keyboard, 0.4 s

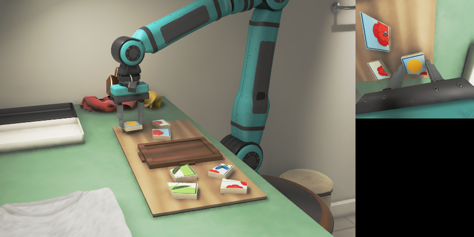R -152 418 1272, 0 100 0, -90 0 -43, 53. Camera 459, 0 31 95, 100 1 0

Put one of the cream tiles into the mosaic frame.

> d5 r19 s11 q16 x5
